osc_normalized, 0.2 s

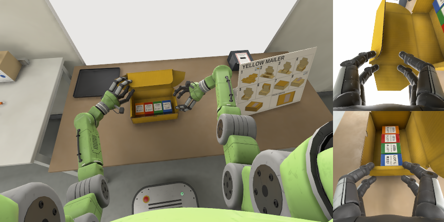R 552 -134 814, 1 72 -70, 100 -1 1, 62, tips 19 -39 147, 18 39 147, -18 38 147, -18 -39 147. L 615 108 911, 71 -70 -2, -3 -1 -100, 50, tips 18 31 147, 18 -35 146, -18 -31 146, -18 30 147. Base. Camera 94 -8 1532, 50 -7 -87, -13 -99 0

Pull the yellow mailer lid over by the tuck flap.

[0.000, 0.000, 0.000, 0.000, 0.000, 0.000, -0.06, 0.000, 0.000, 0.000, 0.000, 0.000, 0.000, 0.000, 0.000, 0.000, 0.000, 0.000, 0.000, -0.002, 0.001, -0.018, 0.000, 0.013, -0.001, 0.42, 0.000, 0.000, 0.000, 0.000, 0.010, 0.001, 0.000, 0.000, 0.000, 0.000, 0.000, 0.000, 0.000, 0.000, 0.000]
